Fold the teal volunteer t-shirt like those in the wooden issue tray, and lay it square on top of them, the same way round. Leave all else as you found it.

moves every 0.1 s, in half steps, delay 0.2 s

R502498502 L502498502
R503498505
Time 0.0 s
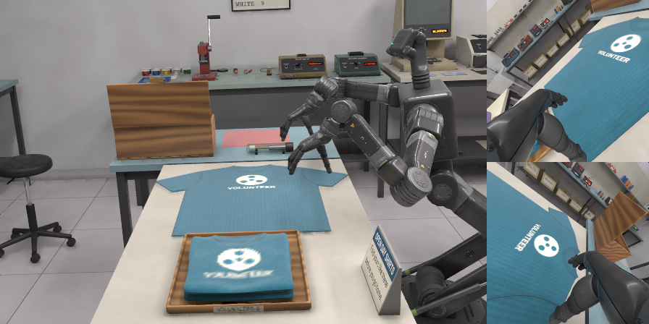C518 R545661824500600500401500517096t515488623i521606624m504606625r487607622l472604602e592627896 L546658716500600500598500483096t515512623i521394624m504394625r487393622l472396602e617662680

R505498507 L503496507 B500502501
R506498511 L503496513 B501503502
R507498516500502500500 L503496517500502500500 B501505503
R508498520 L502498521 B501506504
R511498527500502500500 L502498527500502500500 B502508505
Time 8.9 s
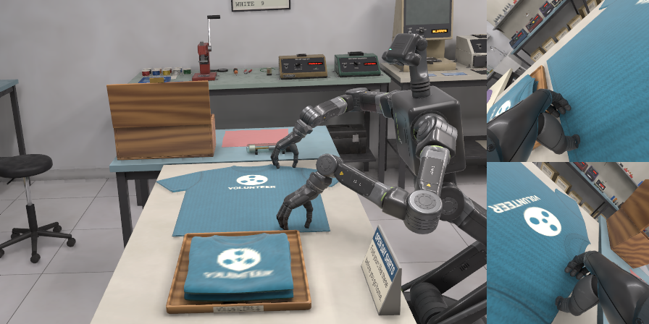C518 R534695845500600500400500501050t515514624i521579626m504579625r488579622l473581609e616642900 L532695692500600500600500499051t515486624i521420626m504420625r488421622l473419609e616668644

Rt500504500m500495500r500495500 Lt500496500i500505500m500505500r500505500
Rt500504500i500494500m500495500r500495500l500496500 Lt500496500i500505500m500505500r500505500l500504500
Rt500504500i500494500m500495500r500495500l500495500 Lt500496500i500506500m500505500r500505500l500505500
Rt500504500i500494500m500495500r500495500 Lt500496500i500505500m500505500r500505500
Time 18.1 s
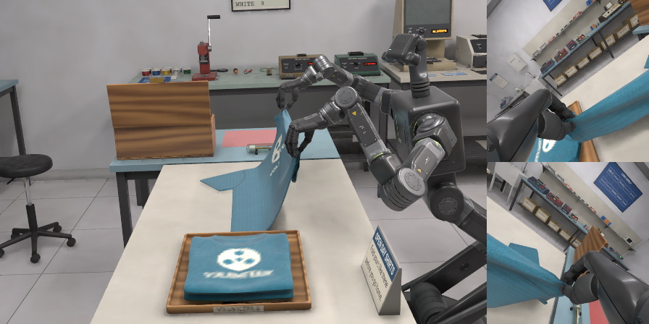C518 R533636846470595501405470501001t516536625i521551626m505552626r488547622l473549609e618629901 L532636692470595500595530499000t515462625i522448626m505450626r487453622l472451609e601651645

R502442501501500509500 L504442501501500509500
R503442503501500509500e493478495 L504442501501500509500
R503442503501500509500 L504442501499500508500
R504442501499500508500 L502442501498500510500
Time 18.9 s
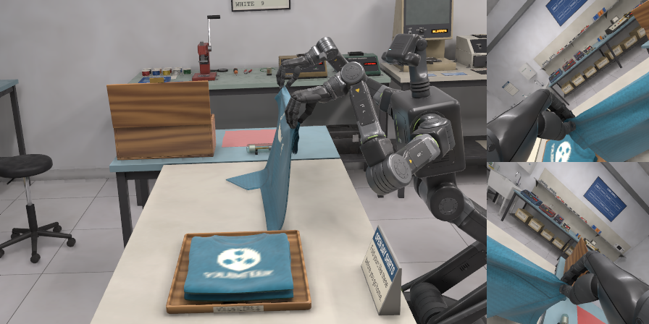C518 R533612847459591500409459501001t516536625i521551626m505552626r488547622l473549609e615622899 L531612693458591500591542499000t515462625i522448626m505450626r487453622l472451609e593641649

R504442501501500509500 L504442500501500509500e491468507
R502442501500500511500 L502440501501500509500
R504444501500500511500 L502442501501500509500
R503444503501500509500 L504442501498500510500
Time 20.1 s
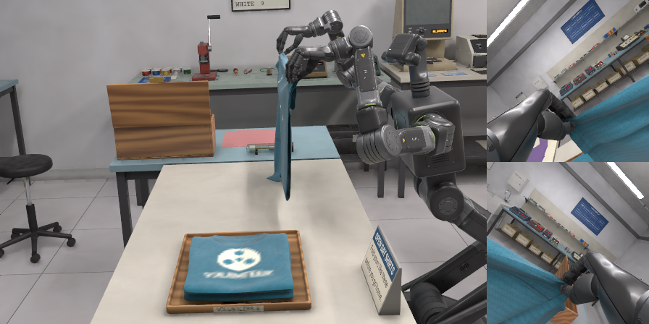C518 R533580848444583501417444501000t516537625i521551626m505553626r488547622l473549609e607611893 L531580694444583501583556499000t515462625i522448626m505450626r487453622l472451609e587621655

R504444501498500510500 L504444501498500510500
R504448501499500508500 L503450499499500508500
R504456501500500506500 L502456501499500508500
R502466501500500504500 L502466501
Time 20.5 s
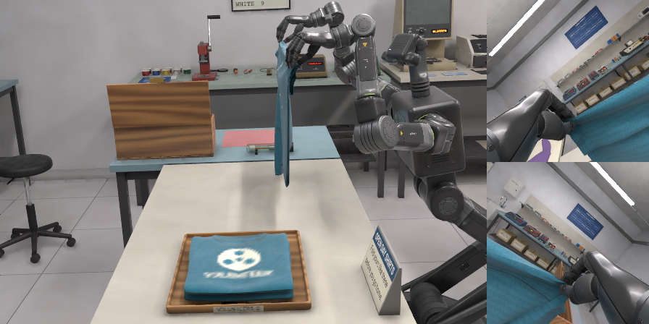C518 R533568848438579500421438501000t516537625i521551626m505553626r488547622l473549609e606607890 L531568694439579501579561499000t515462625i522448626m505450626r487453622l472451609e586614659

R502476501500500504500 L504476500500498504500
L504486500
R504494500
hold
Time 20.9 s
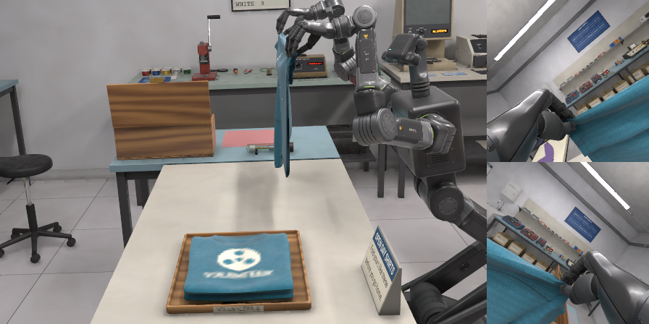C518 R533561849436577500423436501000t516537625i521551626m505553626r488547622l473549609e604603888 L531561694436577501577564499000t515462625i522448626m505450626r487453622l472451609e585610661

hold
hold
hold
L503498497
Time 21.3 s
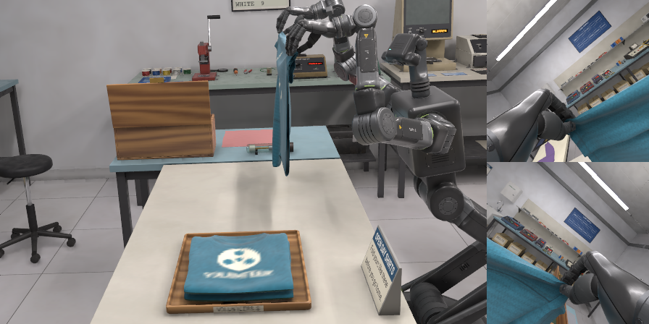C518 R533561849435576500424435501000t516537625i521551626m505553626r488547622l473549609e604603888 L531561695436576500576564500000t515462625i522448626m505450626r487453622l472451609e585610661

hold
hold
hold
hold
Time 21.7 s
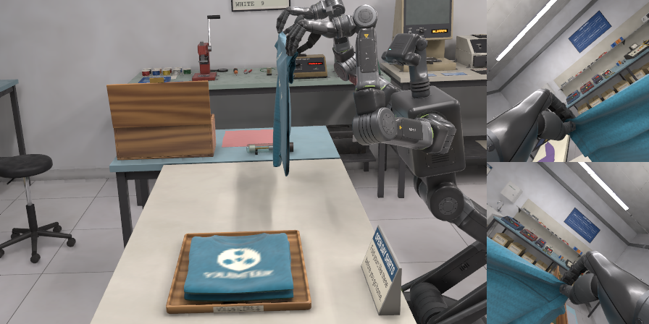C518 R533561849435576500424435501000t516537625i521551626m505553626r488547622l473549609e604603888 L531561694436576500576564500000t515462625i522448626m505450626r487453622l472451609e585610661

R504496500
hold
L504498500
R503498499
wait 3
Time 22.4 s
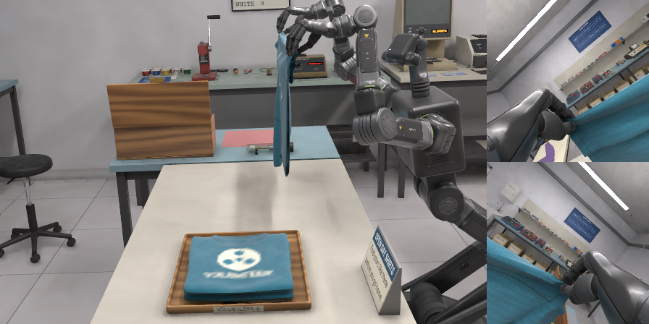C518 R533560848435576500424435501000t516537625i521551626m505553626r488547622l473549609e604603888 L531561694436576500576564500000t515462625i522448626m505450626r487453622l472451609e585610661

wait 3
E498498
E481483
E453459
E426435
E415426
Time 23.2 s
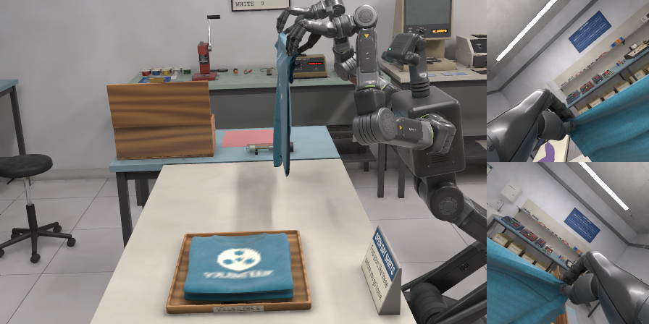C518 R533561848435576500424435501000t516537625i521551626m505553626r488547622l473549609e604603888 L531561694436576500576564500000t515462625i522448626m505450626r487453622l472451609e585610661

E427437
hold
hold
hold
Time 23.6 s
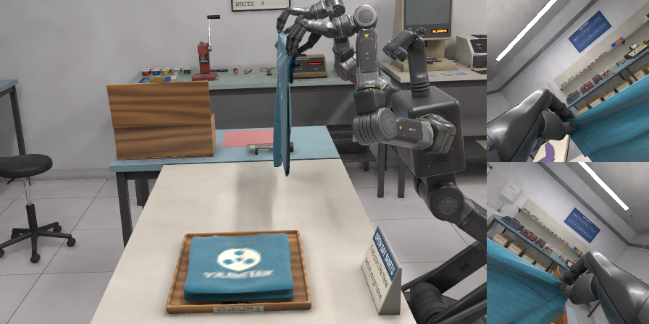C518 R533561848435576500424435501000t516537625i521551626m505553626r488547622l473549609e604603888 L531561694436576500576564500000t515462625i522448626m505450626r487453622l472451609e585610661

hold
hold
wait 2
R502504500 L502504500
R502512500 L502512500
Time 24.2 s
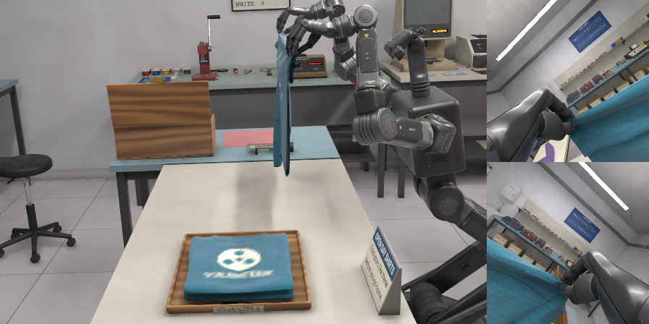C518 R533561848435576500424435501000t516537625i521551626m505553626r488547622l473549609e604603888 L531561694436576500576564500000t515462625i522448626m505450626r487453622l472451609e585610661

R500522500 L500522498
R498528500 L496530498
R494536500 L492536498
R488540500 L490540500
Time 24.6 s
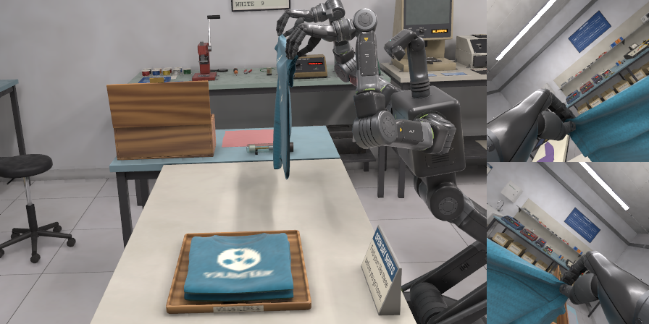C518 R533564848435576500424435501000t516537625i521551626m505553626r488547622l473549609e605605889 L531564694435576500576565500000t515462625i522448626m505450626r487453622l472451609e585612660

R484540501 L486538500
R482534501 L482534501
R476528501 L474530499
R468526501 L468528499
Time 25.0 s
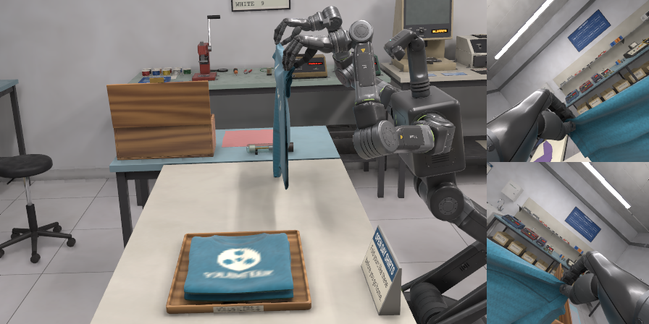C518 R530572848435576500424435501000t516537625i521551626m505553626r488547622l473549609e606610892 L528572694435576500576565500000t515462625i522448626m505450626r487453622l472451609e586619657

R460524501 L462526499e500520496
R456524499 L458524501
R458522499 L458522501
R460522501 L458524501
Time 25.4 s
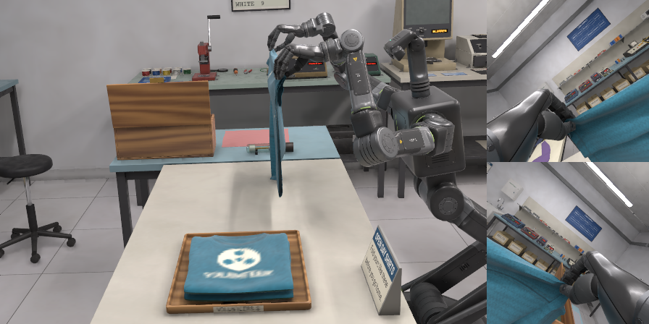C518 R522578849436576500424436501000t516537625i521551626m505553626r488547622l473549609e605613892 L521578694436576500576564500000t515462625i522448626m505450626r487453622l472451609e585624657

R462524503e494508498 L462526501
R464528501 L464526499
R466528501 L466528501
R468528499 L468528501
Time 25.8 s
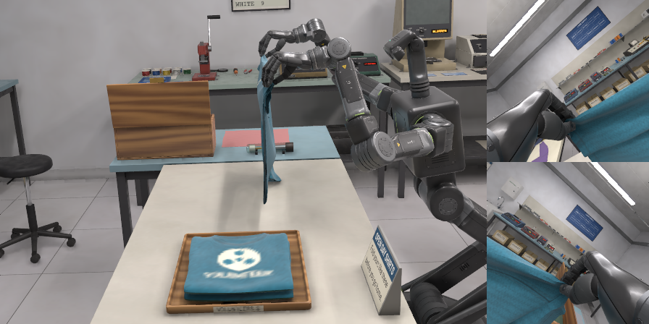C518 R514583849436577500423436500000t516537625i521551626m505553626r488547622l473549609e603615891 L512583695436577500577564500000t515462625i522448626m505450626r487453622l472451609e584627657

R468530499 L468530499
R468530501 L466530499
R466530501 L468530499
R468530501 L468530501
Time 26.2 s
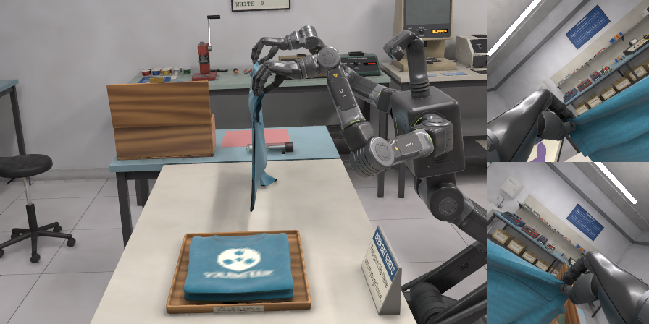C518 R507589849436577500423436501000t516537625i521551626m505553626r488547622l473549609e601618891 L505589695436577500577564500000t515462625i522448626m505450626r487453622l472451609e583631658

R468532501 L470530501
R470530501 L468532501
R470532501 L470534499
R470532501 L470534501
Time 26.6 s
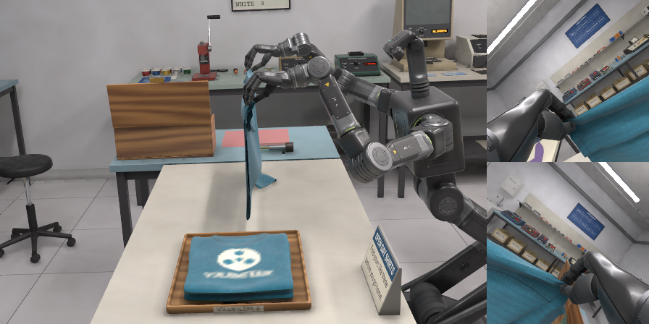C518 R501595849436577500423436501000t516537625i521551626m505553626r488547622l473549609e599620890 L499595695436577500577564500000t515462625i522448626m505450626r487453622l472451609e582635659

R474530501 L474528501
R480522501 L478524501
R486516500 L486516498
R492510500 L492512498
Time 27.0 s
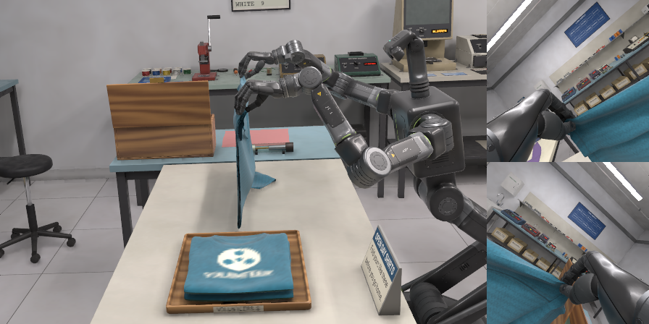C518 R494603849436577500423436501000t516537625i521551626m505553626r488547622l473549609e597623889 L492603695436577500577564500000t515462625i522448626m505450626r487453622l472451609e582639660

R496506500
hold
hold
hold
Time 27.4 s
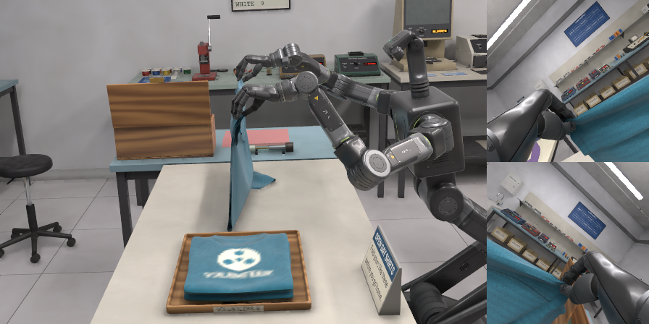C518 R491605849436576500424436501000t516537625i521551626m505553626r488547622l473549609e596624889 L490605695436577500577564500000t515462625i522448626m505450626r487453622l472451609e582641660

hold
hold
hold
hold
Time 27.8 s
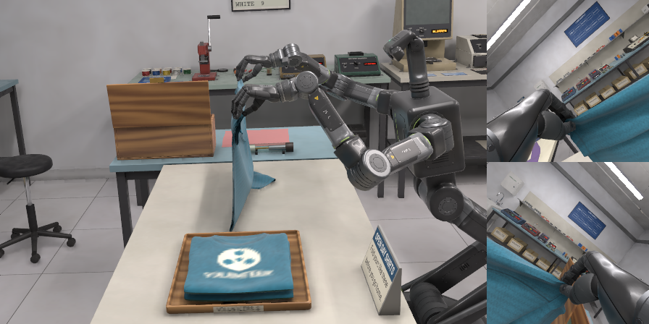C518 R491605849436576500424436501000t516537625i521551626m505553626r488547622l473549609e596625889 L490605695436576500576564500000t515462625i522448626m505450626r487453622l472451609e582641660

hold
L502498500
hold
hold
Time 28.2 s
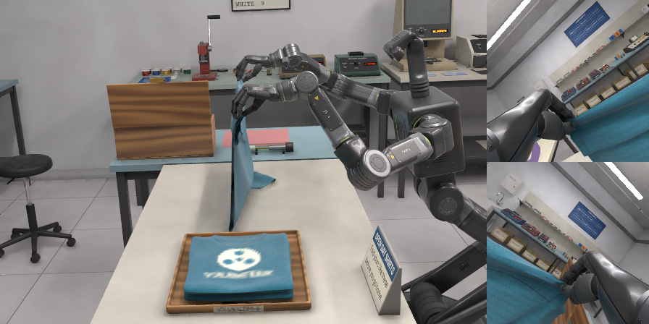C518 R491605849436576500424436501000t516537625i521551626m505553626r488547622l473549609e596625889 L490605695436576500576564500000t515462625i522448626m505450626r487453622l472451609e582641660

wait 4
R500494500
R496492500 L504494498
R490490498
R484490499500498500500 L504492500500498500500
R480488499 L504492500
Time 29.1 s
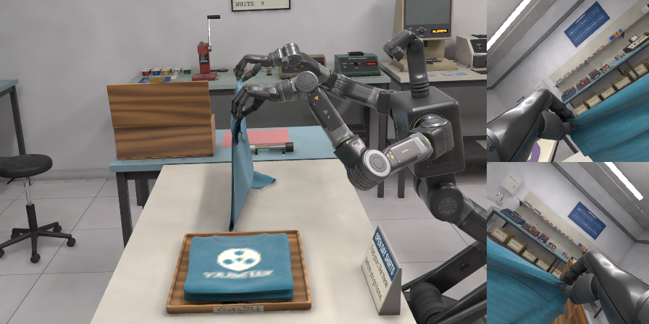C518 R491604849436576500424436501000t516537625i521551626m505553626r488547622l473549609e596624889 L490605695436576500576564500000t515462625i522448626m505450626r487453622l472451609e582641660

R476484501500498500500 L504490500500498500500
R474482501500496500500 L504492500500498500500
R474482499 L504492500500496500500
R476484499500498502500 L504492502
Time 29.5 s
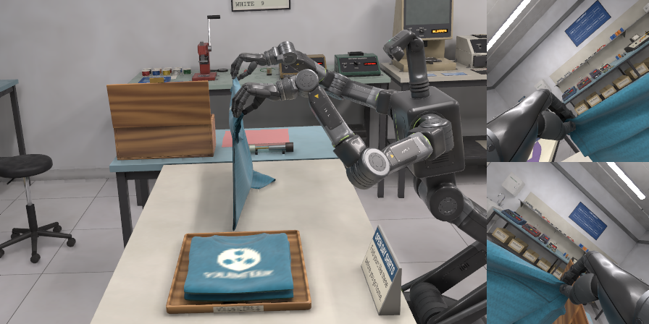C518 R487603849436577500423436500000t516537625i521551626m505553626r488547622l473549609e593623886 L490604695436577500577564500000t515462625i522448626m505450626r487453622l472451609e581640660

R476484499500498502500 L504490502500496500500
R478486501 L504490500
R482486501500498500500 L504492500
R488490500500498500500 L504494500
